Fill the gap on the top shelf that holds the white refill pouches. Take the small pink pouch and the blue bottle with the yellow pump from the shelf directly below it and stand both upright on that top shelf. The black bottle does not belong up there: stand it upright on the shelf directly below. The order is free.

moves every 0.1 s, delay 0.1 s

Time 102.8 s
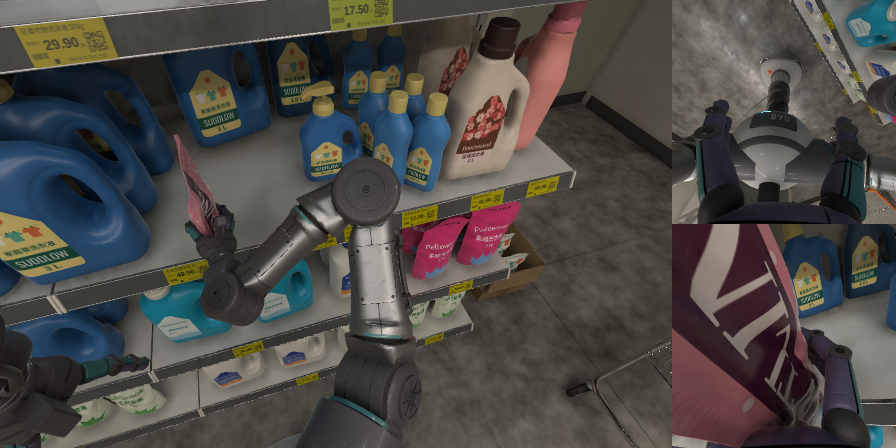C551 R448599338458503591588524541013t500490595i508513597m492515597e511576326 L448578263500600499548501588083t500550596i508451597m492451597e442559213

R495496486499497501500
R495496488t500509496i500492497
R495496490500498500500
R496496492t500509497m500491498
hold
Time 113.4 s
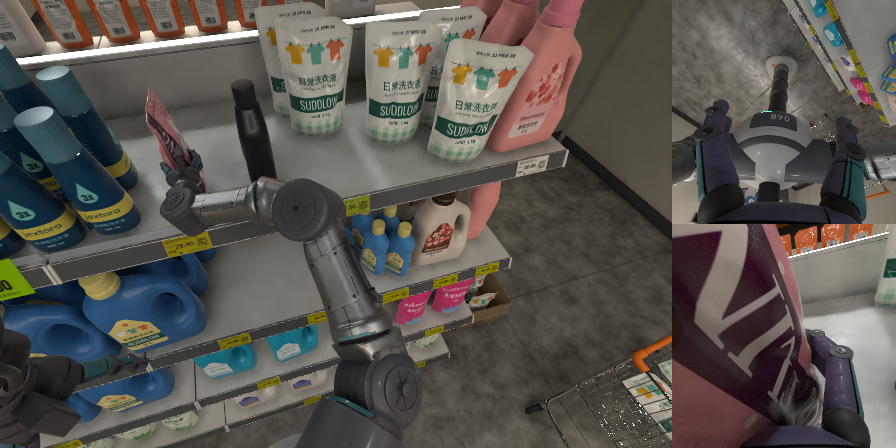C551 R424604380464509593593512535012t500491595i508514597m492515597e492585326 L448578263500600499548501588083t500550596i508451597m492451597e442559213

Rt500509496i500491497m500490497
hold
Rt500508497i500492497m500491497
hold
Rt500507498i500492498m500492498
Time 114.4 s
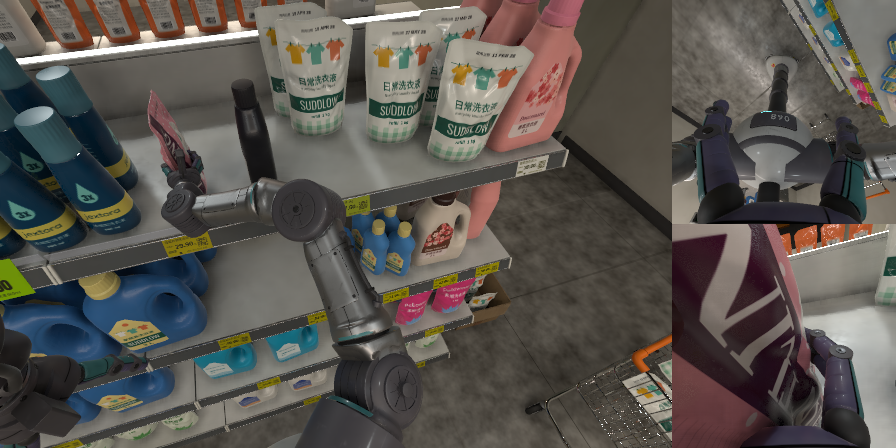C551 R425605380464509593593512535015t500489596i508515598m492516598e492585327 L448578263500600499548501588083t500550596i508451597m492451597e442559213

R501505499t500504499i500495499m500495499
R500504499t500506498i500494498m500493498
R500503499t500510496i500491497m500490497
Rt500512495i500489496m500488496
Rt500511496i500490497m500489497
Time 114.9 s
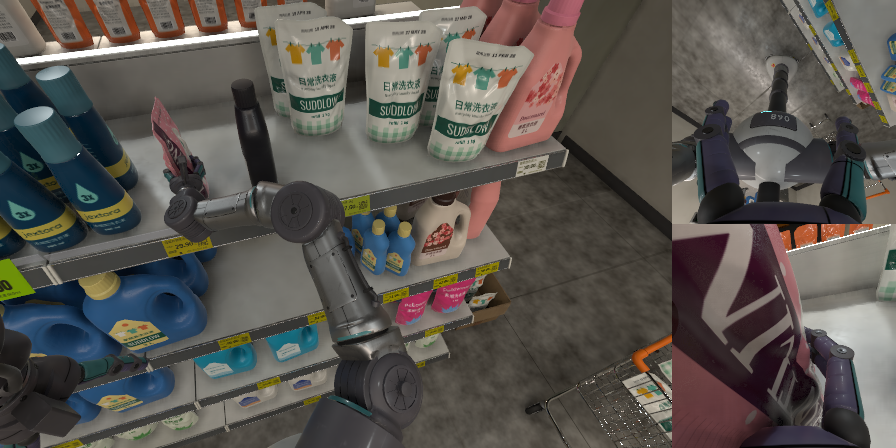C551 R424608380464509593593512535017t500488597i508515598m492517598e492587327 L448578263500600499548501588083t500550596i508451597m492451597e442559213

R501499500t500510496
hold
R501500499t500508496i500492497m500491497
Rt500499500i500500499m500499500
Rt500482502i500515501m500514501
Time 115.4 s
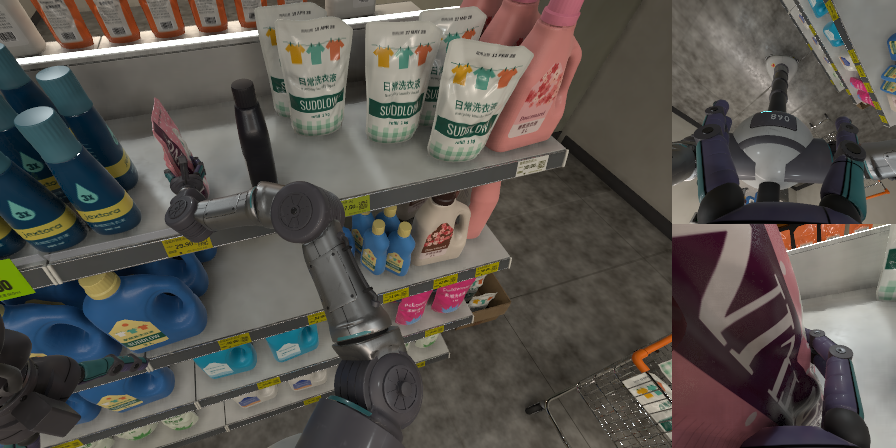C551 R425609380464509593593512535014t500489596i508514597m492515597e492587327 L448578263500600499548501588083t500550596i508451597m492451597e442559213

Rt500471501i500525500m500524500
Rt500471498i500525498m500524498
Rt500481498i500517498m500516498
Rt500490497
Ri500502500
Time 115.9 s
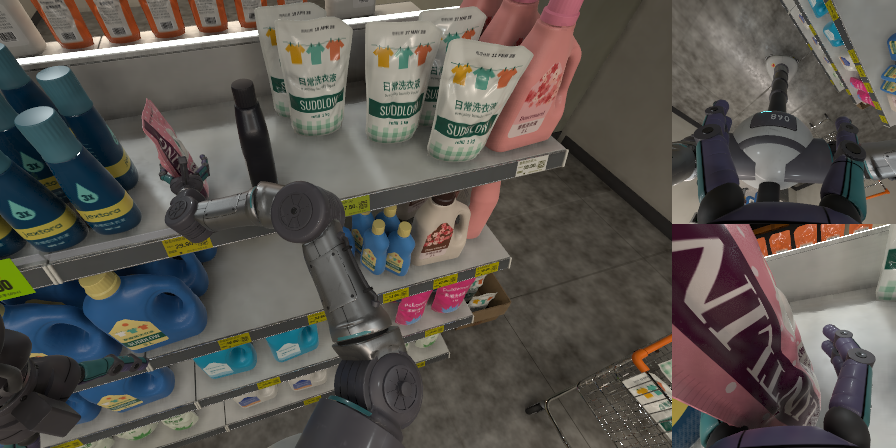C551 R425608380464509593593512535068t500459596i508539597m492539597e492587327 L448578263500600499548501588083t500550596i508451597m492451597e442559214

Rt500499500
Rt500501500
Rt500502501
hold
hold
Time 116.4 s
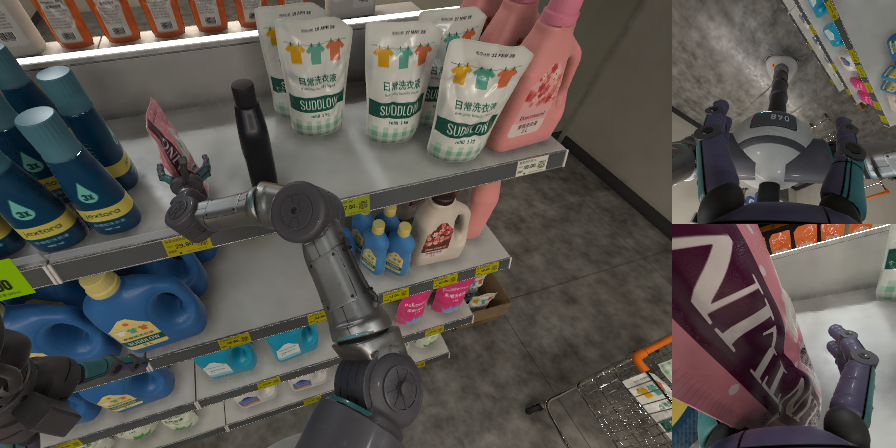C551 R425609380464509593593512535073t500457596i508541597m492541597e492587327 L448578263500600499548501588083t500550596i508451597m492451597e442559213

hold
hold
hold
Rt500497500i500503500m500503500
Rt500493500i500507500m500506500
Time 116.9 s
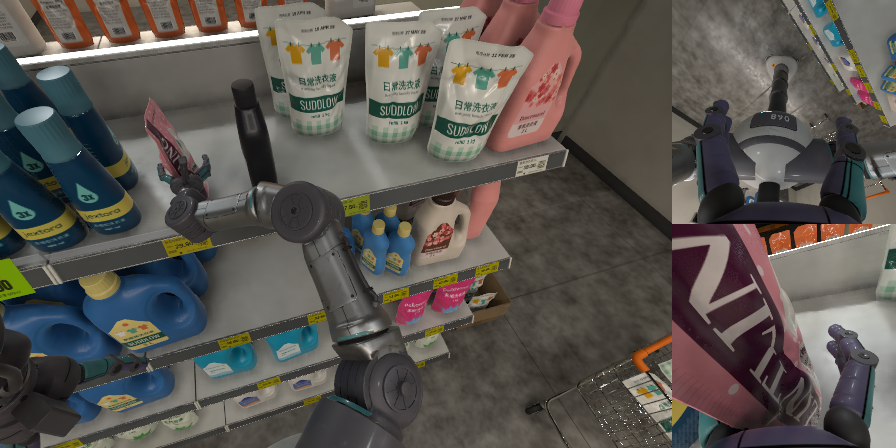C551 R425609380464509593593512535072t500458596i508541597m492541597e492587327 L448578263500600499548501588083t500550596i508451597m492451597e442559213

Rt500491499i500508500m500508500
hold
hold
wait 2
Rt500500501
Rt500501501
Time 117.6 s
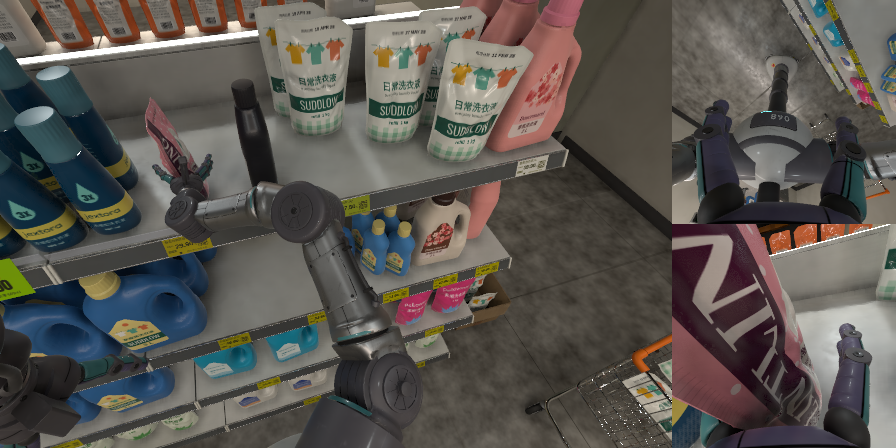C551 R425609380464509593593512535083t500448595i508550597m492550597e492587327 L448578263500600499548501588083t500550596i508451597m492451597e442559213

hold
Rt500502501
hold
R501499497501501500500
R503499493t500501500
R503500488
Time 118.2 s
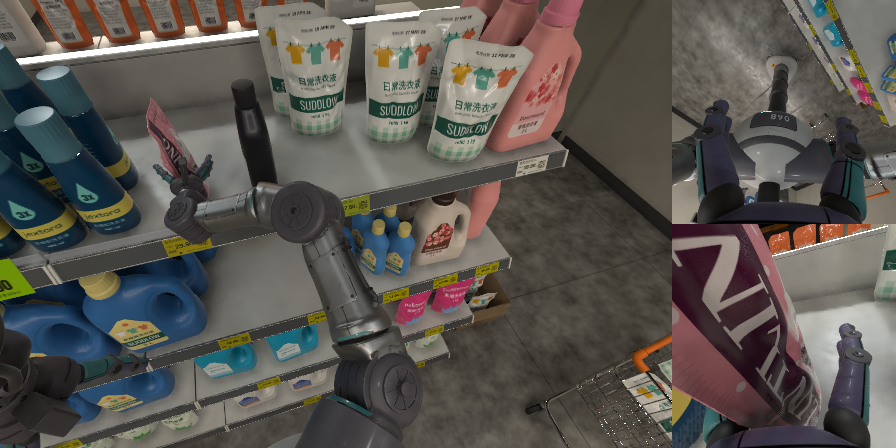C551 R425608379464509593593512534083t500450596i508550597m492550597e492587327 L448578263500600499548501588083t500550596i508451597m492451597e442559213

R504499485501501499500
R505498484
R505498482501501499500t500499500
R506498481502502499500
R507497479502502499500
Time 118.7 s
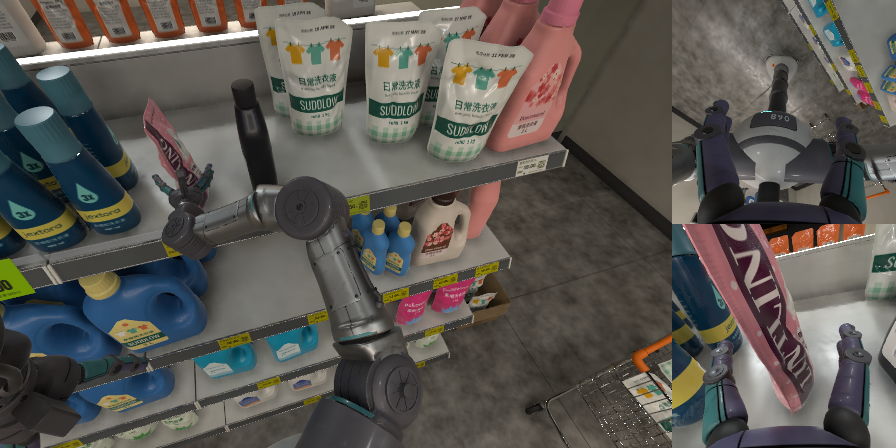C551 R427608370466508594594510533083t500450596i508550597m492550597e493584327 L448578263500600499548501588083t500550596i508451597m492451597e442559213

R507496480502501499500
R506496481502500498500
R510496483503500498500
R516495485503500498500
R522494488503500498500
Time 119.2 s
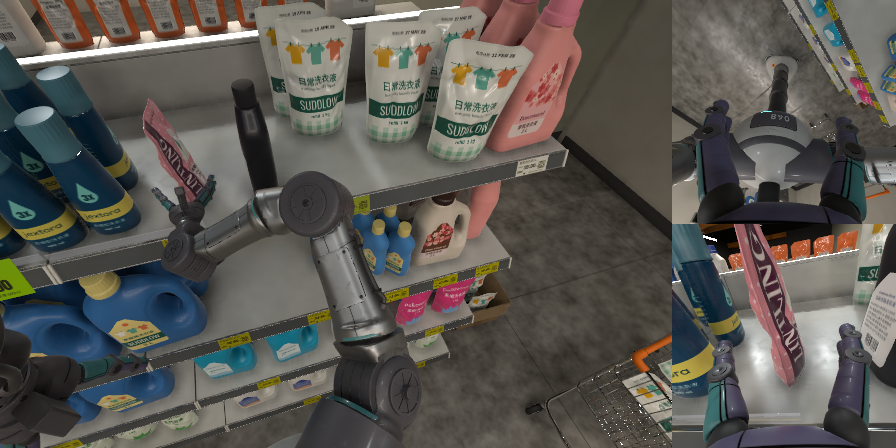C551 R432606360467504594594506532083t500450596i508549597m492550597e495581326 L448578263500600499548501588083t500550596i508451597m492451597e442559214

R527494492503500497500
R528494497503500498500
R526494502502500499500
R525495505501500499500
R525495506501500499500
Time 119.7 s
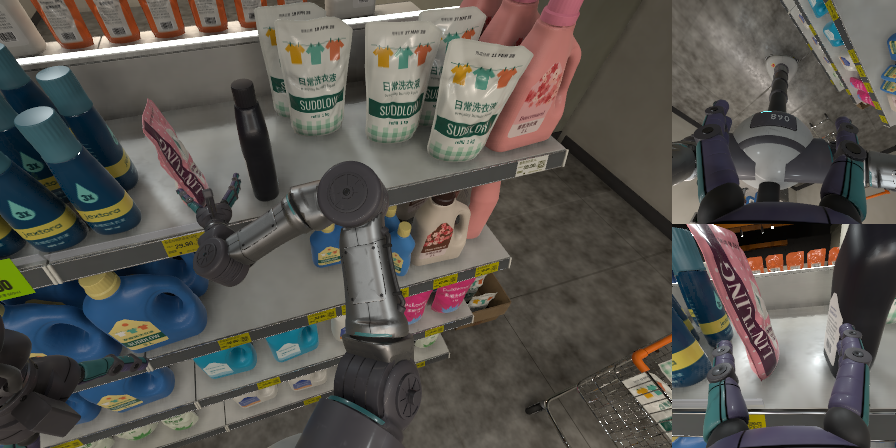C551 R444603358467501594594501533083t500450596i508549597m492550597e507578327 L448578263500600499548501588083t500550596i508451597m492451597e442559213

R526495506
R525496506501501500500
R523497506e530519506
R521497506e530528507
R519498507e528532506
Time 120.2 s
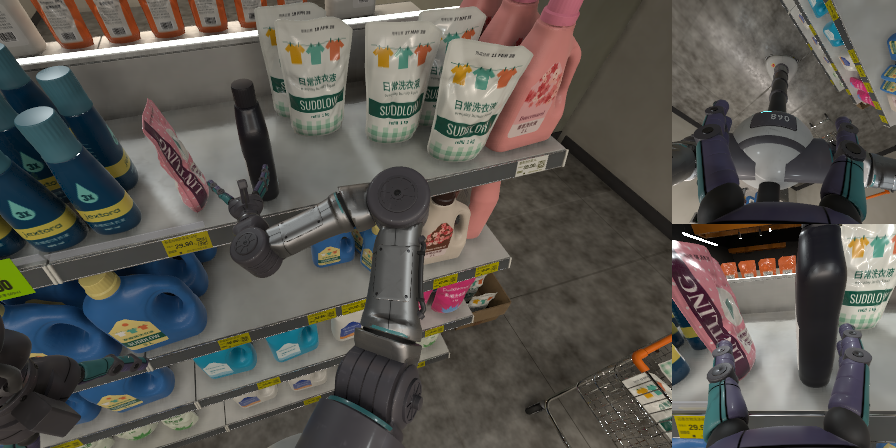C551 R458601362468500595595500532083t500450596i508549597m492550597e524584330 L448578263500600499548501588083t500550596i508451597m492451597e442559214

R517498508e522533504
R513498509e517534503
R510499510e513533502
R509499510
R507500508
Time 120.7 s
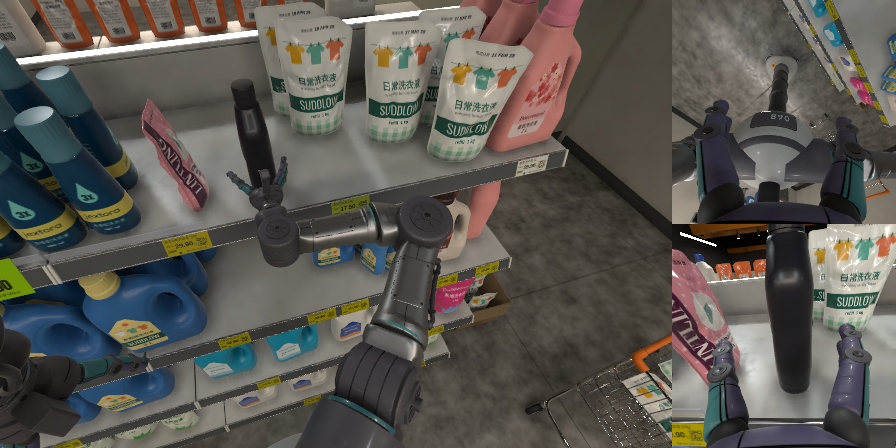C551 R465600366468500595595500532083t500450596i508550597m492550597e535602332 L448578263500600499548501588083t500550596i508451597m492451597e442559214

R505500505
hold
hold
hold
R499499503
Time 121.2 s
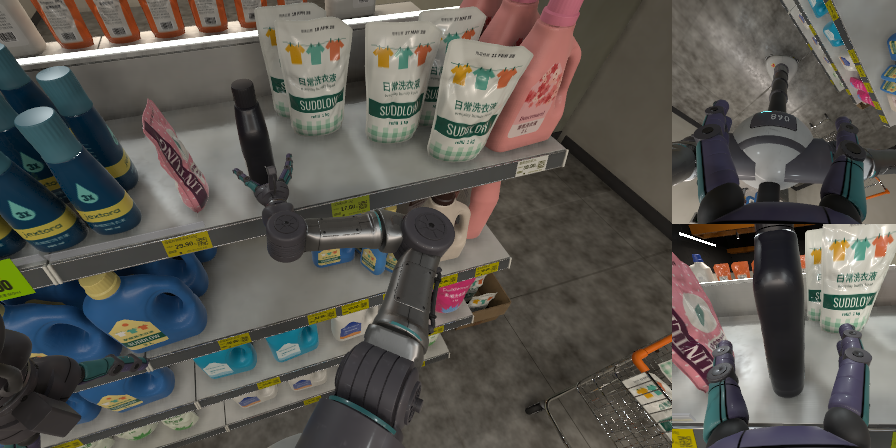C551 R468600368468500595595500532083t500450596i508550597m492550597e537608332 L448578263500600499548501588083t500550596i508451597m492451597e442559213

R498499507
R497500510
R496500513
R495500516e497494502
R494500517e494494502
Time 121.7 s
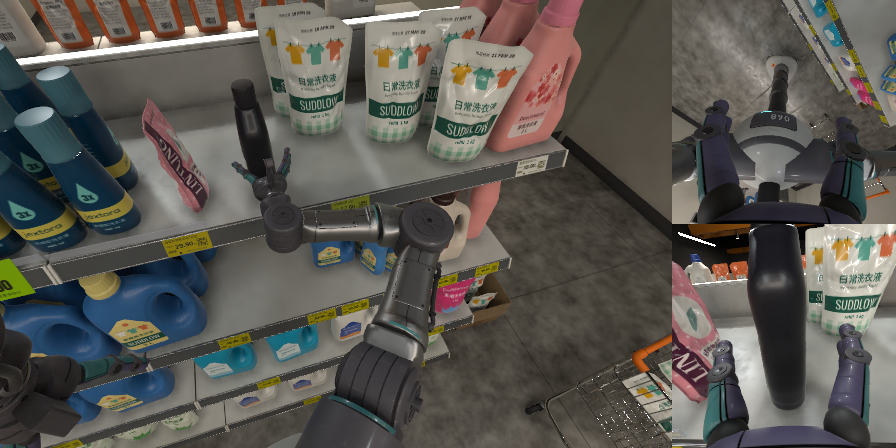C551 R467600373468500595595500532083t500450596i508549597m492550597e536605332 L448578263500600499548501588083t500550596i508451597m492451597e442559213

R493500518e493492502
R493500517
R494500516
R495500514
R496500511
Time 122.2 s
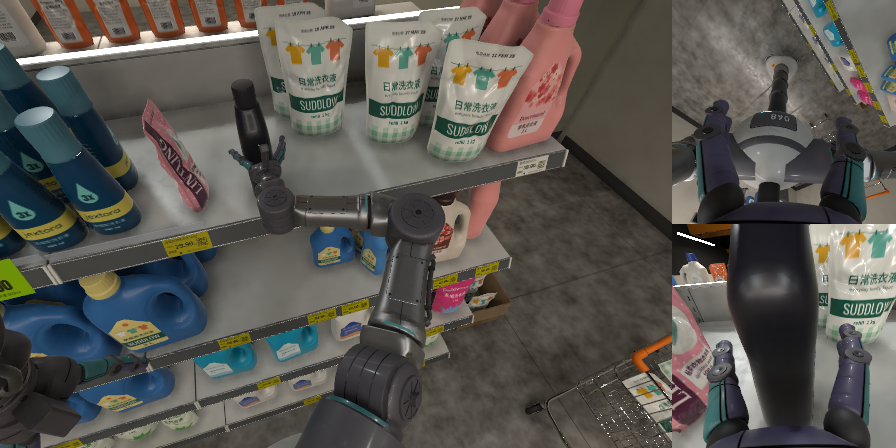C551 R463600382468500595595500532083t500450596i508550597m492550597e532601333 L448578263500600499548501588083t500550596i508451597m492451597e442559213

R497500509
hold
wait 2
Rt500504500i500496500m500496500
Rt500507500i500493500m500493500
Rt500510500i500490500m500490500
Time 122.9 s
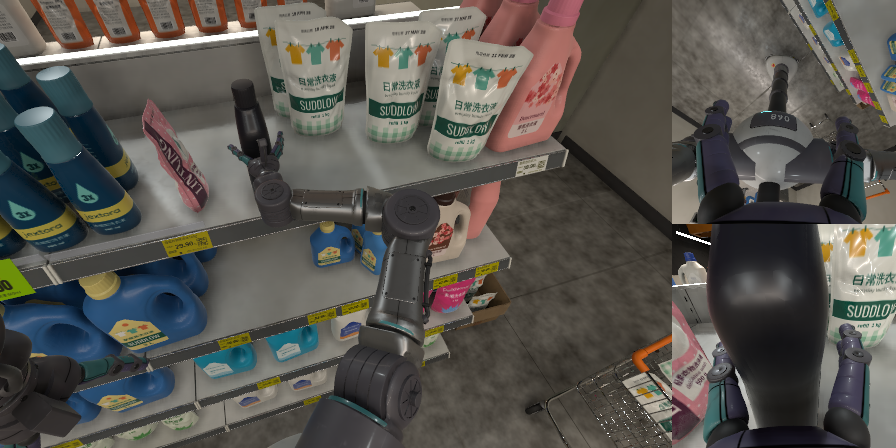C551 R462601386468500595595500532083t500450597i508549597m492549597e530599333 L448578263500600499548501588083t500550596i508451597m492451597e442559213

Rt500510499i500490499m500489499
Rt500509499i500490499m500489499
Rt500507500i500490500m500489500
Rt500506500i500489500m500489500
Rt500505500i500489500m500494500
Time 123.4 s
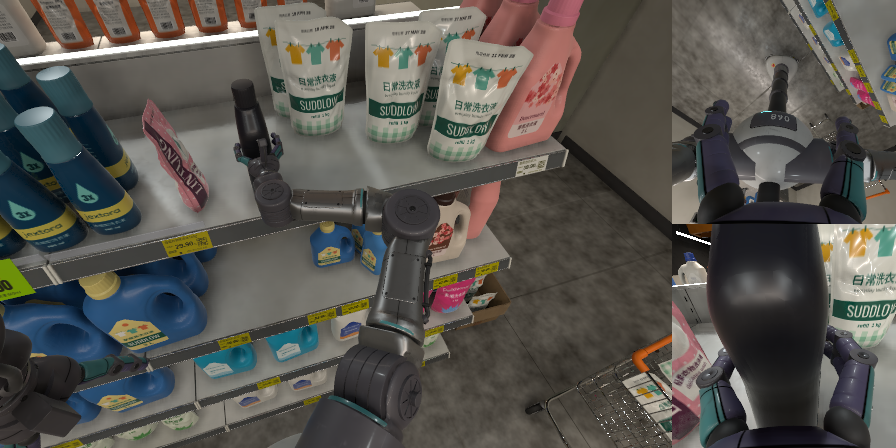C551 R462601386468500595595500532058t500464596i508534597m492533596e530599333 L448578263500600499548501588083t500550596i508451597m492451597e442559213

Rt500495500i500495500m500495500
Rt500503501i500496500m500494500
Rt500519499i500486498m500484498
Rt500534493i500475494m500475494
Rt500535490i500472492m500472492
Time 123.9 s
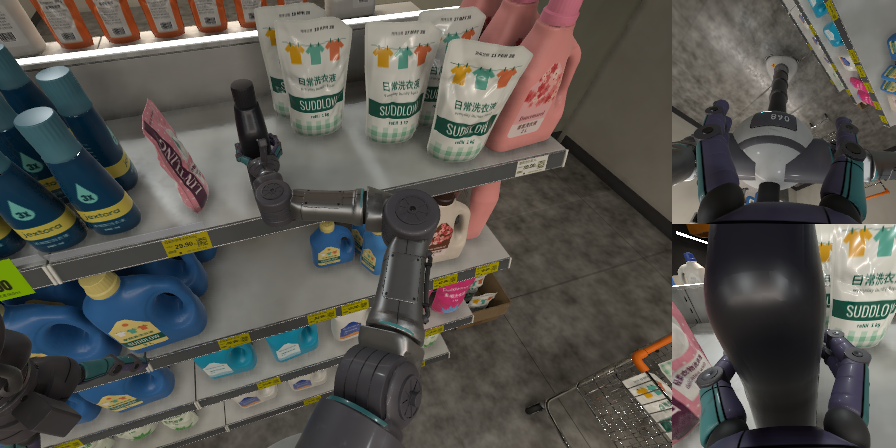C551 R462601386468500595595500532052t500465597i508528597m492528597e530599333 L448578263500600499548501588083t500550596i508451597m492451597e442559213

Rt500535489i500469489m500468489
Rt500535488i500468489
hold
hold
R501496500
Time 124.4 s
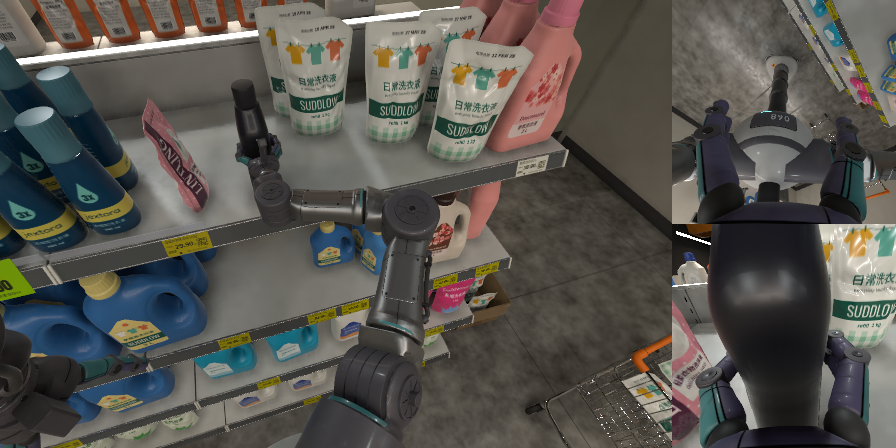C551 R462601386468500595595500532049t500467596i508528597m492528597e530599333 L448578263500600499548501588083t500550596i508451597m492451597e442559213

R501492499
R501487498
R500484497
R501485495
R502489494
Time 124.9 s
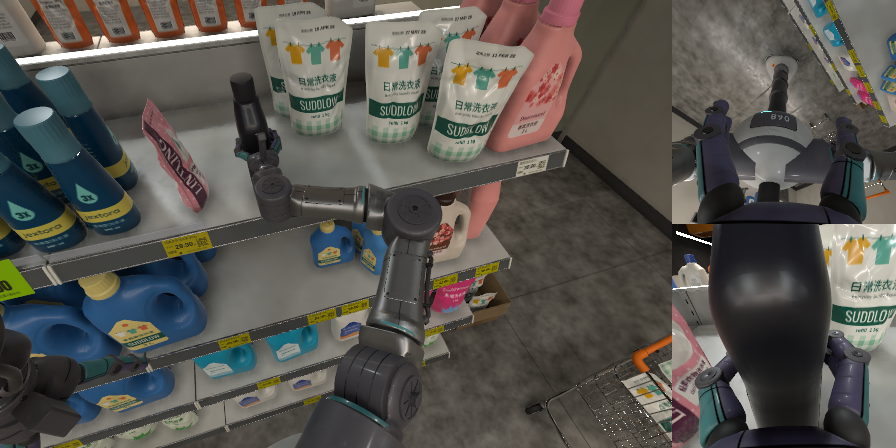C551 R462597386468500595595500532049t500467596i508528597m492528597e530598332 L448578263500600499548501588083t500550596i508451597m492451597e442559213

R502492492
R502495489
R503496484
R503496480
R503496477500499500500
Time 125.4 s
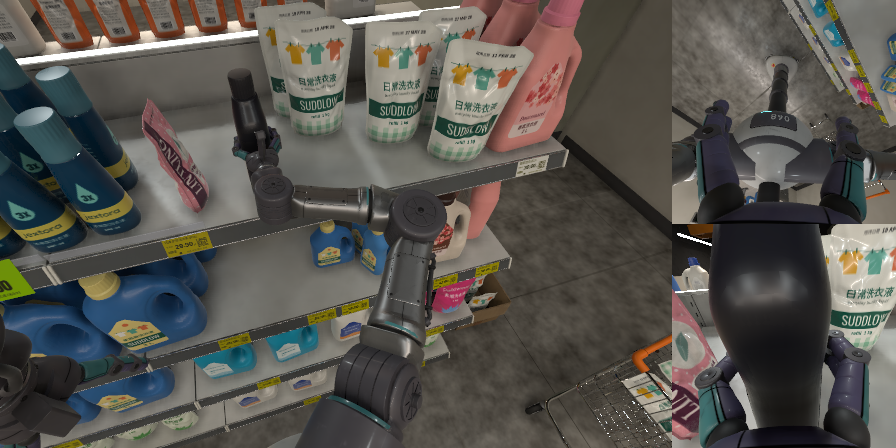C551 R463594381468500595595500532049t500467596i508528597m492528597e532599332 L448578263500600499548501588083t500550596i508451597m492451597e442559213

R503497475
R503498473500499500500
R502498473500499500500
R500498474500499500500
R499498476500498500500e498500501
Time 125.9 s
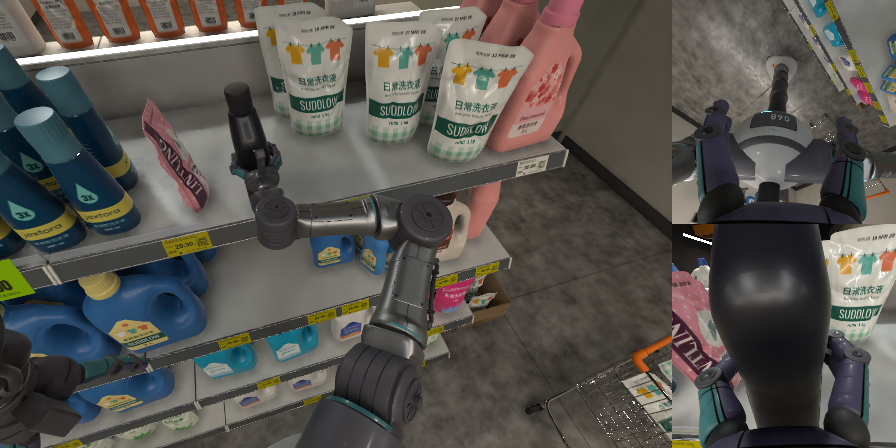C551 R464593368466500594594500534049t500467596i508528597m492528597e534601332 L448578263500600499548501588083t500550596i508451597m492451597e442559213

R496497476
R494498477500498500500
R492498477
R491499478500497500500
R489499478500497500500
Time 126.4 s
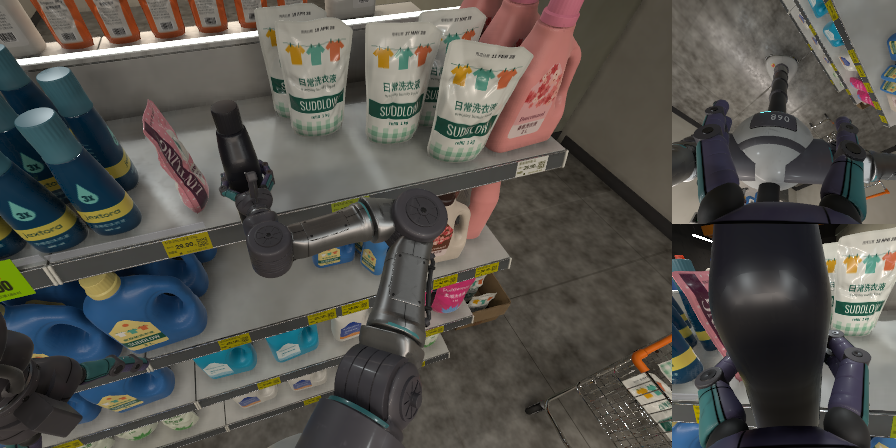C551 R462593356463500593593500537049t500467596i508528597m492528597e531597332 L448578263500600499548501588083t500550596i508451597m492451597e442559213

R489499479500497500500
R489498481
R489497482500498500500
R489498483500497501500
R489498484e485484495
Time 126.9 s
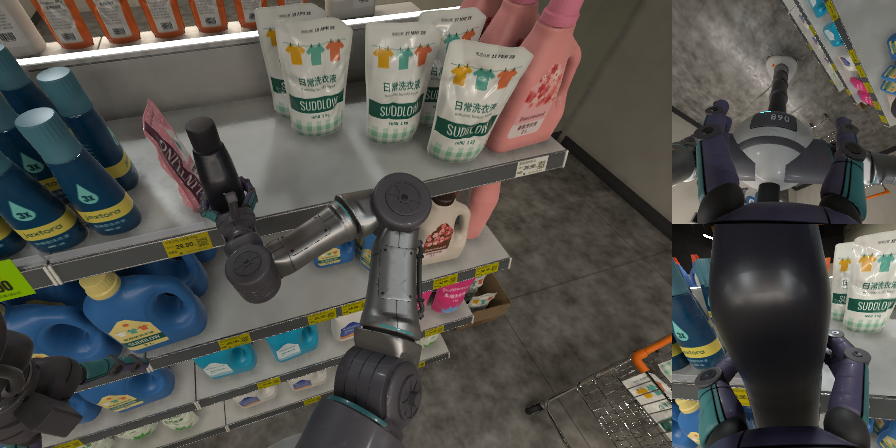C551 R456593345459500591591499541049t500467596i508528597m492528597e523588331 L448578263500600499548501588083t500550596i508451597m492451597e442559213

R490498486500498500500e485484493
R489498487500498500500
R489499488500498500500
R490500488500498500500
R491499489
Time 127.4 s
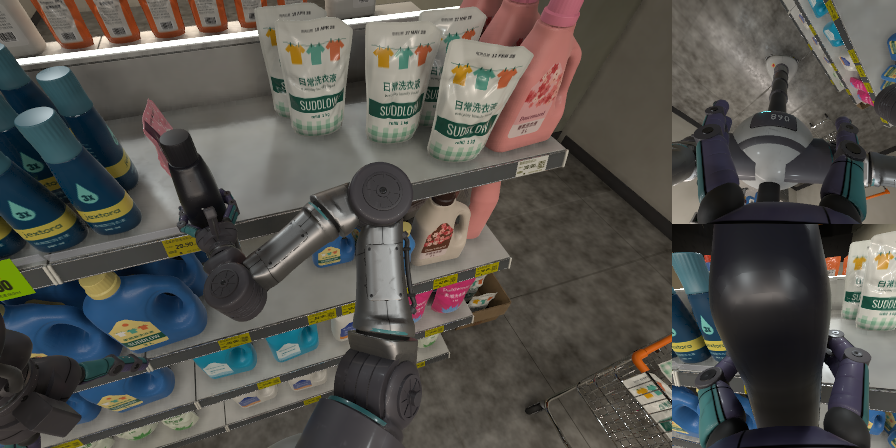C551 R449593338455500589589500545049t500467596i508528597m492528597e514581329 L448578263500600499548501588083t500550596i508451597m492451597e442559213

R491498490500499500500
R493498492500499500500
R495498494500499500500
R497499497500499500500
hold
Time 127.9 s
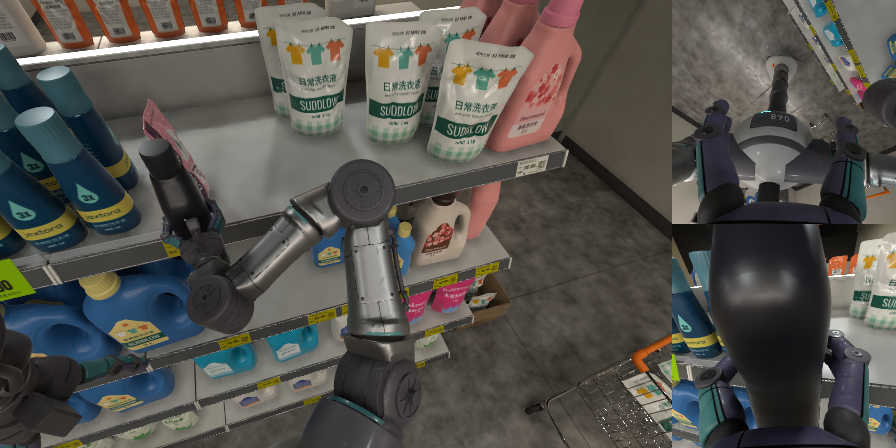C551 R445593333453500589589500547049t500467596i508528597m492528597e509578327 L448578263500600499548501588083t500550596i508451597m492451597e442559213

hold
hold
R501499499
R501501499e501503500 L500503499e500503500
R501505499e500507500 L501506499e500507500
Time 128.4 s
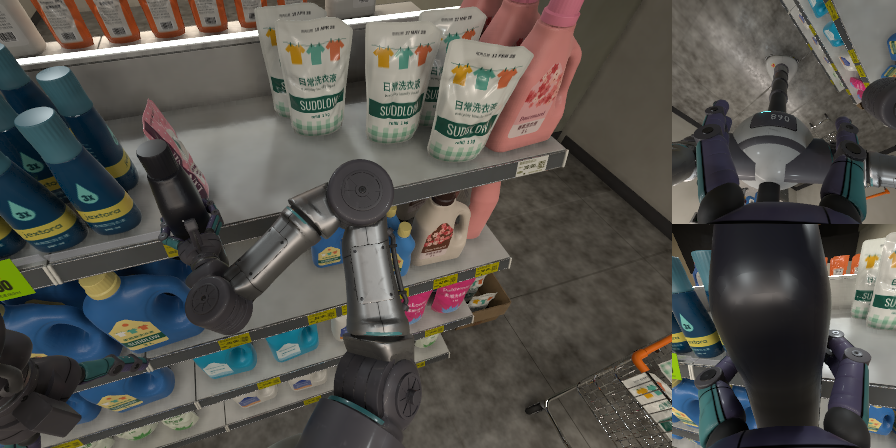C551 R445593333453501588588500547049t500467596i508528597m492528597e508578327 L448578263500600499548501588083t500550596i508451597m492451597e442559213

R500508499e500510500 L501509499e500511500
R500511499e500513500 L500512499e500513500
R501514499e501516500 L500516499e500516500
R501517499e501518500 L501519499e500519500
R501520499e500520500 L501521499e499521500
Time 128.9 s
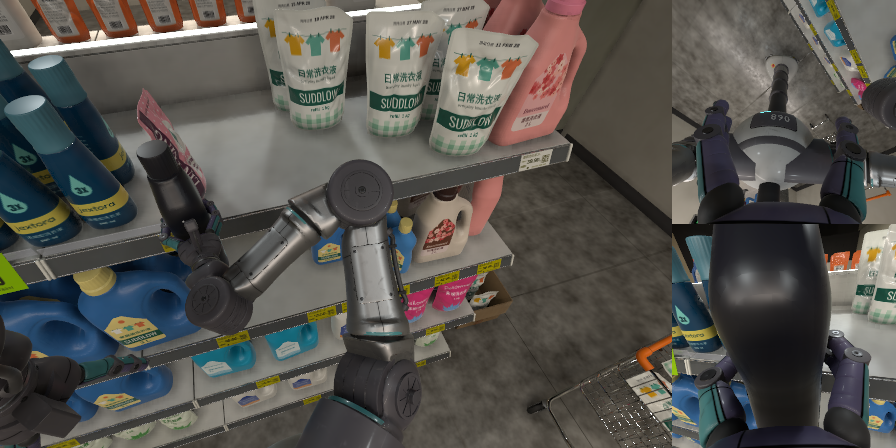C551 R445593333453501588588500547049t500467596i508528597m492528597e508579327 L448578263500600499548501588083t500550596i508451597m492451597e442560213

R500523499e498521500 L500524499e498521499
R500524500e498521500 L500524499e498521498
R500521500e499521500 L501522499e499521499
R501519499e500520500 L501520499e500520500
R501518499e500520500 L501519499e501520500
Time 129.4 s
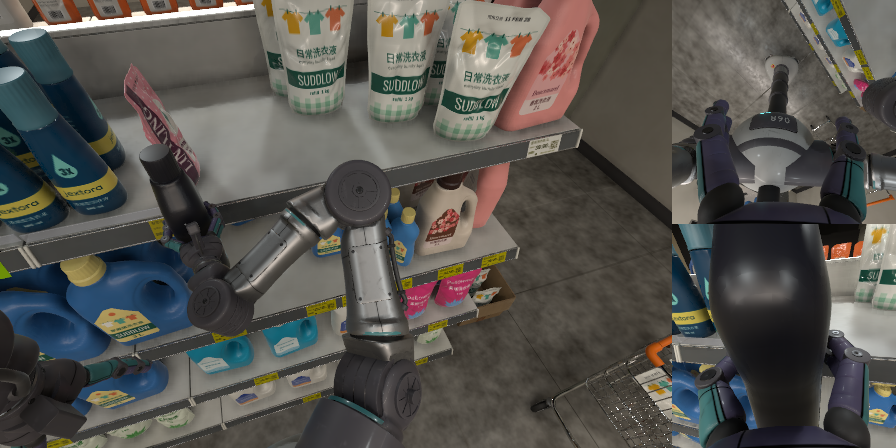C551 R445595333453501588588500547049t500467596i508528597m492528597e508579327 L448580263500600499548501588083t500550596i508451597m492451597e441561213

R501518499e500520500 L500520499e501520500
R500519499e500520500 L500520499e500521500
R500520499e500520500 L500521499e500521500
R500520499e500521500 L501522499e500521500
R501519499e501521500 L501520499e500521500
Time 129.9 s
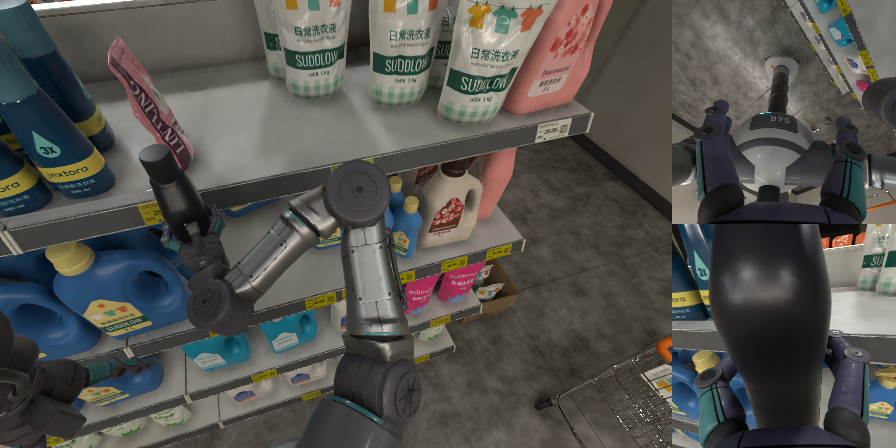C551 R445595333453501588588500547049t500467596i508528597m492528597e508579327 L448580263500600499548501588083t500550596i508451597m492451597e441561213

R501519500e500521500 L501520499e500521500
R501519500e500520500 L500520500e500521500
R500519499e500520500 L500520500e500520500
R500518499e500519500 L500519499e500520500
R500518499e500519500 L501519499e500520500
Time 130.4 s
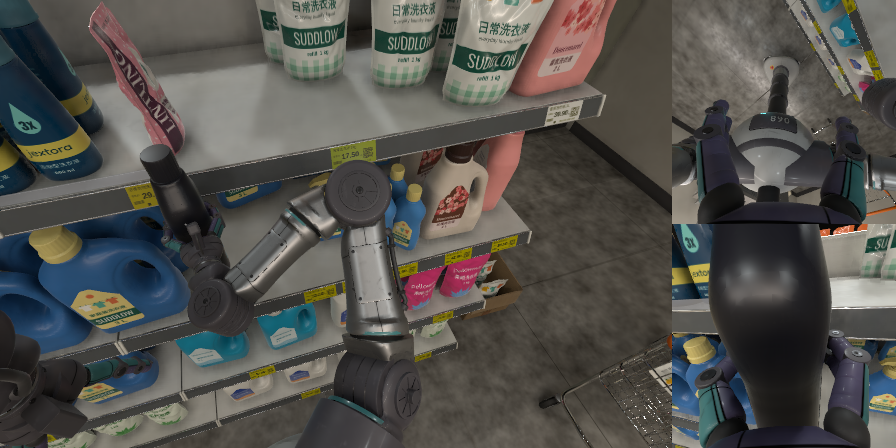C551 R445595333453501588588500547049t500467596i508528597m492528597e508578327 L448580263500600499548501588083t500550596i508451597m492451597e441560213

R501518499e500519500 L501519499e500520500
R501518499e500520500 L501520499e500520500
R501518499e501520500 L500520499e500520500
R500519499e500520500 L500519499e501520500
R500519500e500520499 L500519499e501520500
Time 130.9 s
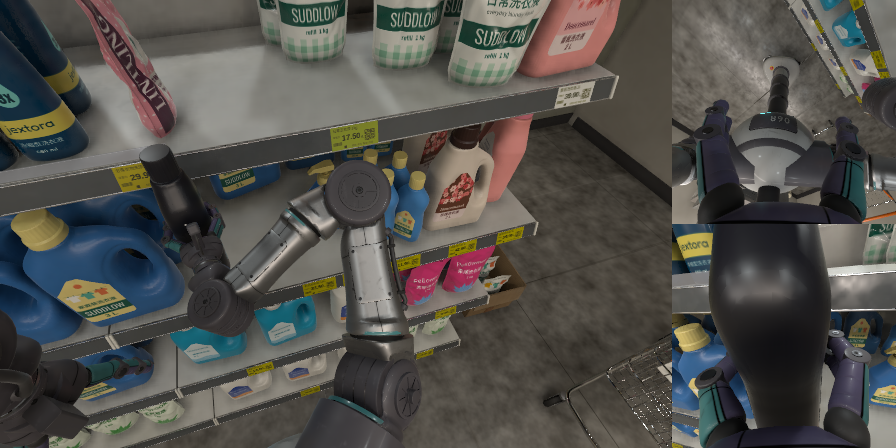C551 R445595333453501588588500547049t500467596i508528597m492528597e508578327 L448580263500600499548501588083t500550596i508451597m492451597e441560213

R500518500e501520500 L501520499e501521501
R501519499e500521500 L501521500e500522500
R501519499e500521500 L500520500e500521500
R500518499e500520500 L500519499e500520500
R500519499e500520500 L501520499e500520500
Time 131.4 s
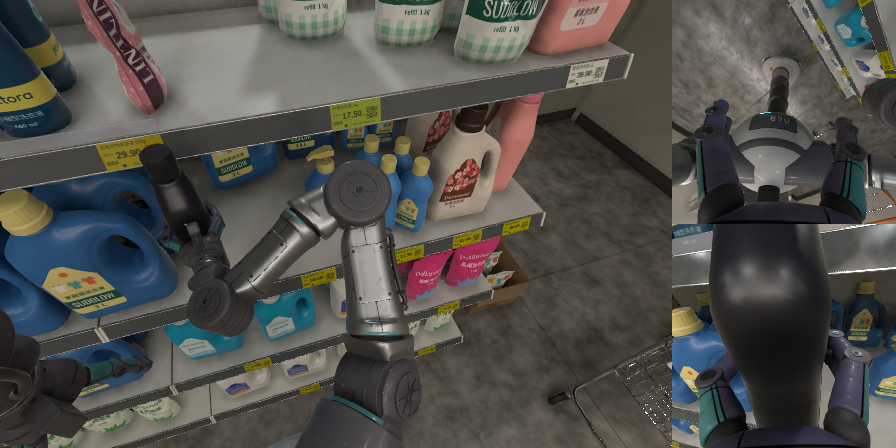C551 R445594333453501588588500547049t500467596i508528597m492528597e508578327 L448580263500600499548501588083t500550596i508451597m492451597e441559213

R500519499e500520499 L501520499e500521500
R501519500e501520499 L500521499e500521500
R501519500e501521500 L500521499e500521500
R501520499e500521500 L500520499e500521500
R500521499e499521500 L500521499e500521500
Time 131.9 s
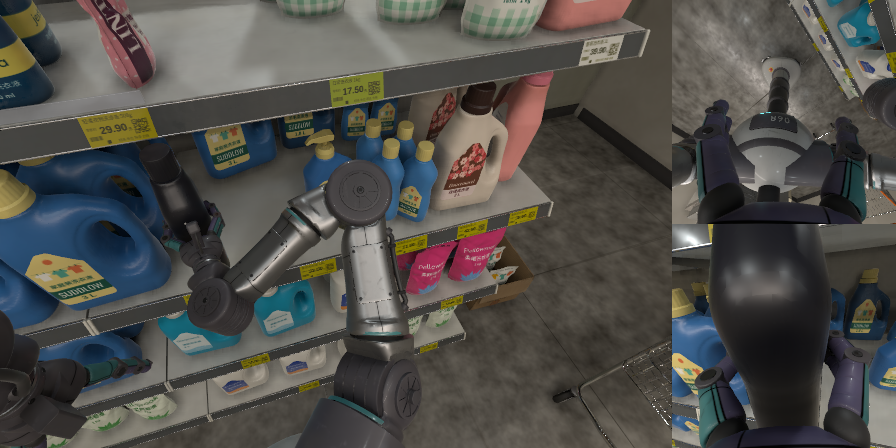C551 R445594333453501588588500547049t500467596i508528597m492528597e508578327 L448580263500600499548501588083t500550596i508451597m492451597e441559213

R500519499e500520500 L501521500e500521500
R500519499e500520500 L501520500e500521500
R501519499e500520500 L500520499e500521500
R501519500e500521500 L500521499e500521500
R500519500e501520500 L501520499e500521500
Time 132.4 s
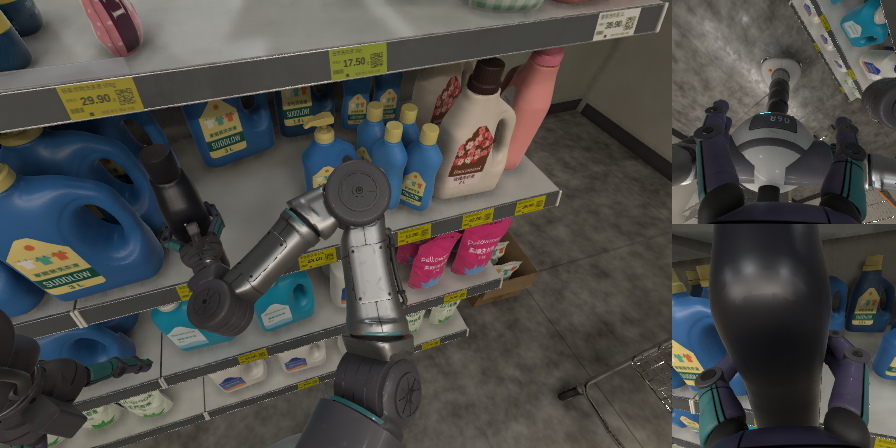C551 R445595333453501588588500547049t500467596i508528597m492528597e508578327 L448580263500600499548501588083t500550596i508451597m492451597e441559213

R500519499e500520500 L501519499e501521500
R500518499e500520500 L500519499e501521500
R501516499e501520500 L500518500e501520501
R501514500e502518499 L500515500e502519502
R500511500e502515499 L501512499e502516501
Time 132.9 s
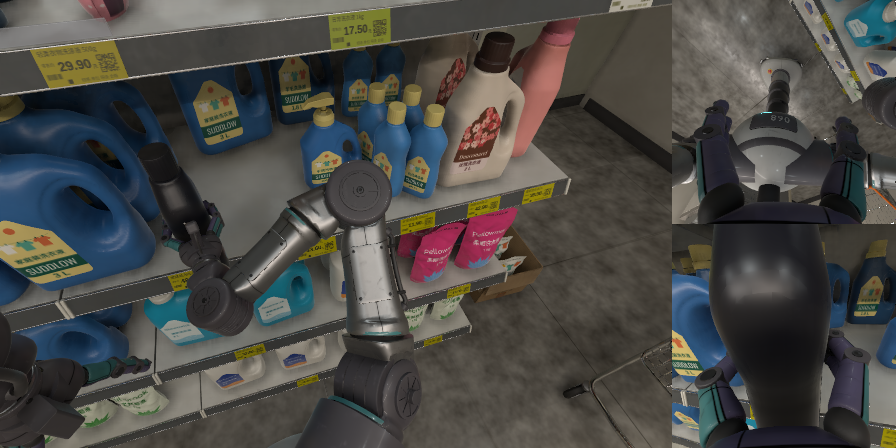C551 R445594333453501588588500547049t500467596i508528597m492528597e508579327 L448579263500600499548501588083t500550596i508451597m492451597e441560213

R500507499e500510499 L501509499e501511500
R500504499e500505500 L500505499e500505500
hold
hold
hold
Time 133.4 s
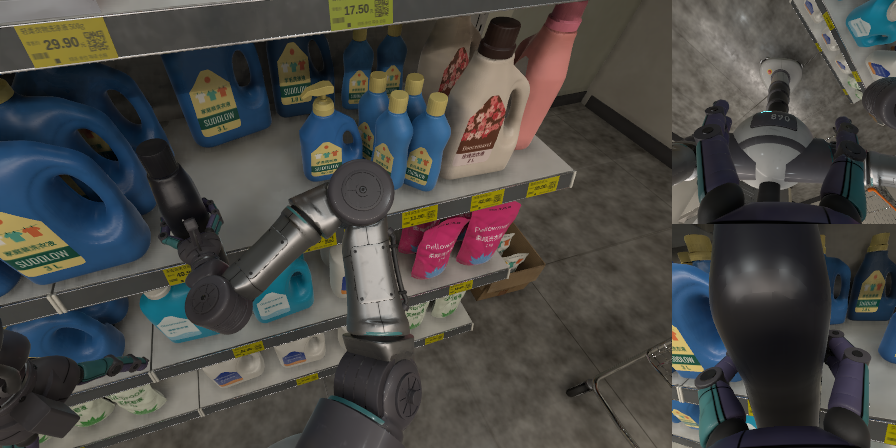C551 R445593333453500588588500547049t500467596i508528597m492528597e508578327 L448578263500600499548501588083t500550596i508451597m492451597e442559213

R500499503
R500499507500501500500
R499499511 L501500500
R499500513501502500500
R500501516
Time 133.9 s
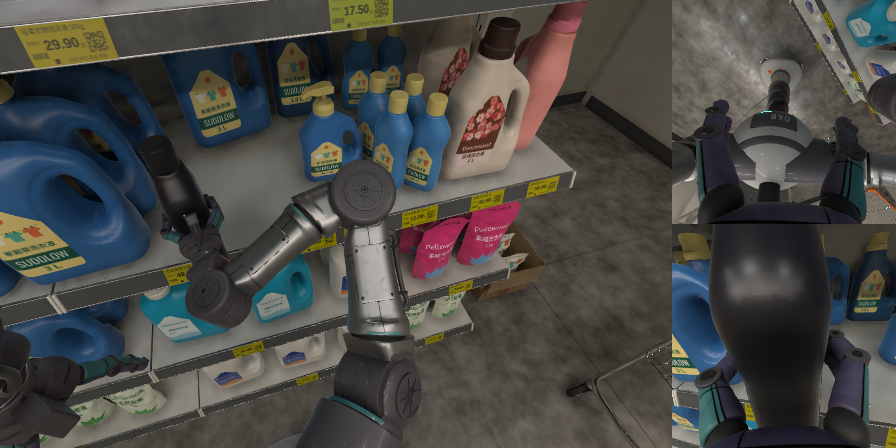C551 R444593336454501589589500546049t500467596i508528597m492528597e509579328 L448578263500600499548501588083t500550596i508451597m492451597e442559213

R500501518500502501500
R499502519500503500500
R498503520500503500500
R498504521500502500500
R499504521500502500500
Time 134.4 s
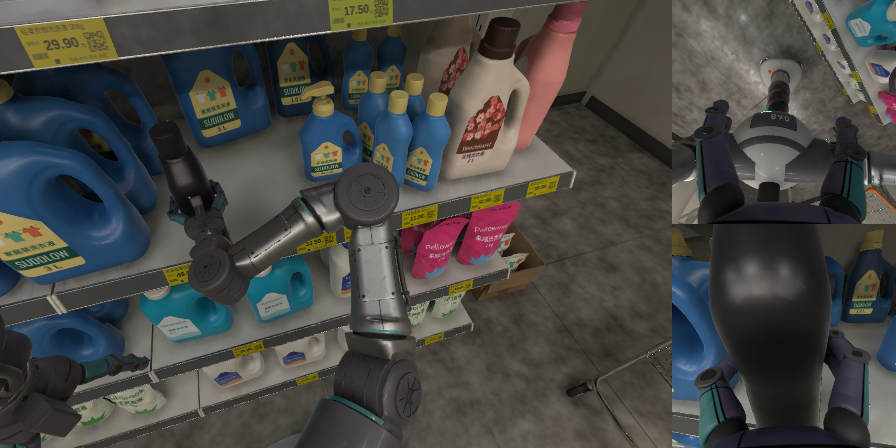C551 R444594346458500591591500542049t500467596i508528597m492528597e512582329 L448578263500600499548501588083t500550596i508451597m492451597e442559213

R498505521500502500500
R497505520500502501500
R497505520501502501500
R497506519500502500500
R497507519500502500500
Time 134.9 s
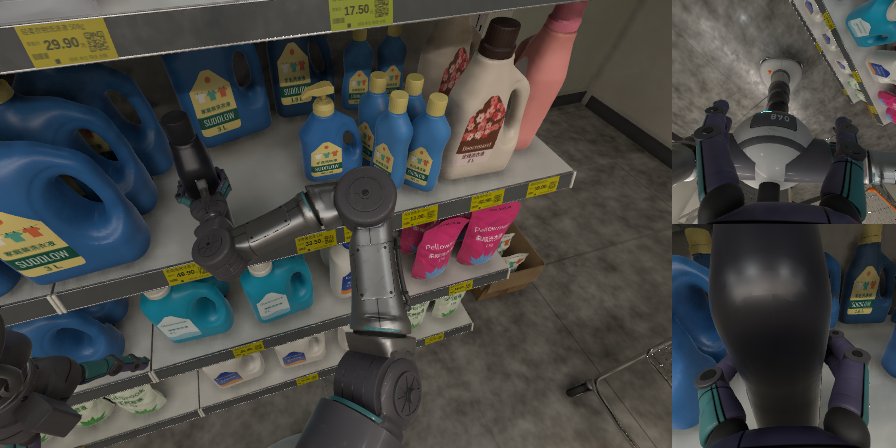C551 R442598358461500592592500539049t500467596i508528597m492528597e512585331 L448578263500600499548501588083t500550596i508451597m492451597e442559213

R497508518
R497508516500501500500
R497509514500502500500
R497508512
R498508510 L500500499
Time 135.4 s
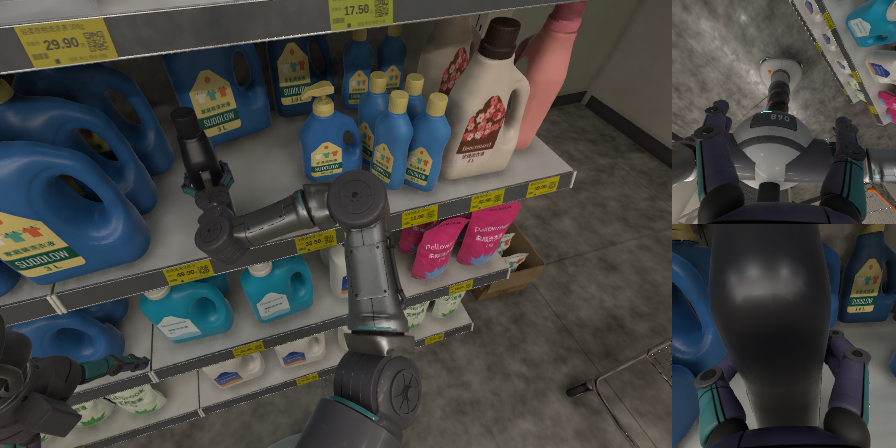C551 R441602367464500593593500536049t500467596i508528597m492528597e509587332 L448578263500600499548501588083t500550596i508451597m492451597e442559213

R499506508
R500504506500501500500
R500501503
hold
hold
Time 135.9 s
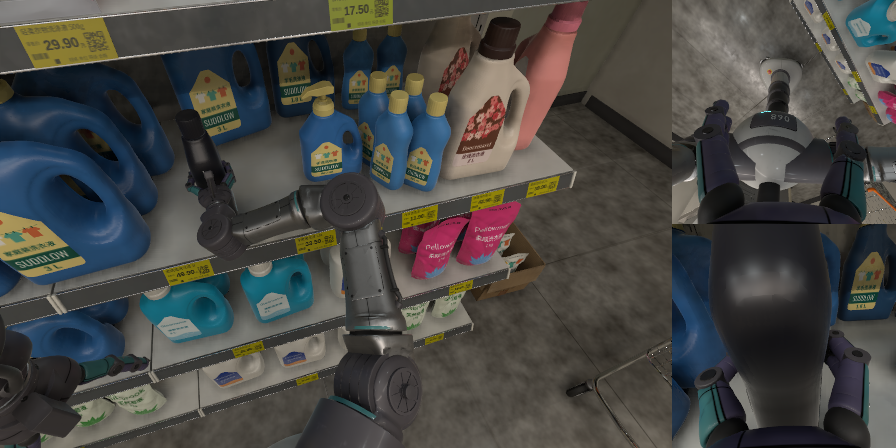C551 R440606372465500594594500535049t500467596i508528597m492528597e508589332 L448578263500600499548501588083t500550596i508451597m492451597e442559213

R500500499
R500501499t500535490i500469489m500469488
R500502499
R501502499
R501503500
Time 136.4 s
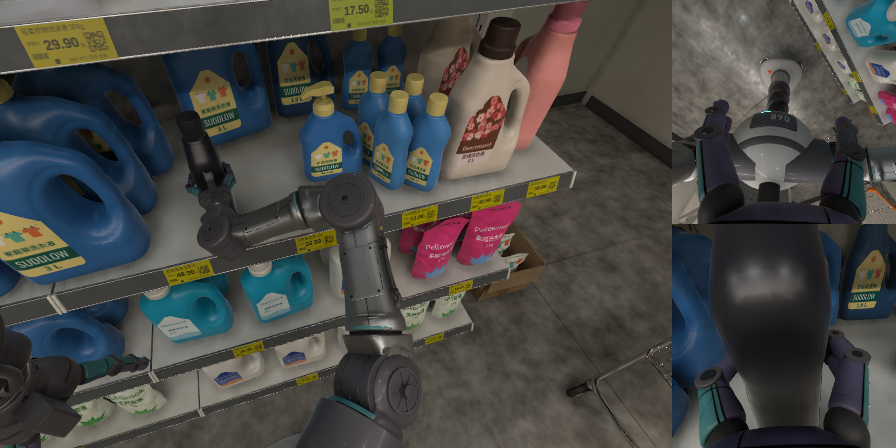C551 R440608372465500594594500535049t500467596i508528597m492528596e507589332 L448578263500600499548501588083t500550596i508451597m492451597e442559213

R500504500
R500505500
R500505501
hold
R500505501
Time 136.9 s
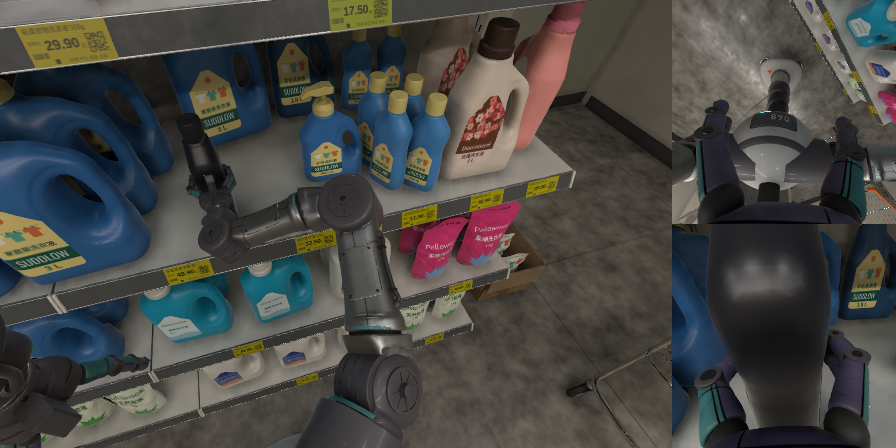C551 R440608372465499594594500535049t500467596i508528597m492528596e507590333 L448578263500600500548500588083t500550596i508451597m492451597e441559214

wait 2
R500506501t500519498i500483497m500483497
Rt500499500i500499500m500499500
Ri500501500m500501500
hold
Rt500501500i500501500m500501500
Rt500499500
Rt500496500i500505500m500505500
